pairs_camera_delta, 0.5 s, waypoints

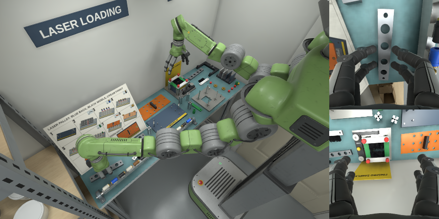R 74 -266 1056, 0 63 78, -77 50 -40, 126, tips 18 -74 147, 18 74 147, -18 74 147, -18 -74 147. L -294 297 856, 0 62 78, 53 66 -52, 28, tips 18 22 147, 18 -23 147, -18 -23 147, -18 23 147. Base. Camera 874, 0 -62 -78

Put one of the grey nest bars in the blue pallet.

R: position x=+0 y=+0 z=+0 | L: position x=+0 y=+4 z=+6 rotation rx=+0.0 ry=-0.1 rz=+0.1 grip=-19 thumb thumb_x=+0 thumb_y=-11 thumb_z=+0 index index_x=+0 index_y=+9 index_z=+0 middle middle_x=+0 middle_y=+9 middle_z=+0 ring ring_x=+0 ring_y=-9 ring_z=+0 | base forward=+0 left=+0 turn_left=+0.0
